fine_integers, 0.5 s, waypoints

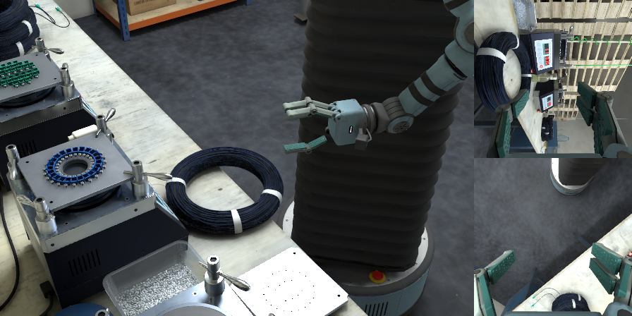R 553 -212 327, 0 0 -100, 0 100 0, 120. L 183 391 144, 91 41 0, 0 0 100, 84. Camera 86 1354 852, 17 -76 -63, -98 -20 -1
55272,-21207,32715,-4,-31398,9,11997,18250,39097,14442,9833,15128,15130,8356

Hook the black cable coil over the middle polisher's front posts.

55290,-21205,28653,6,-31404,6,11999,18275,39102,10348,9833,15130,15129,8357
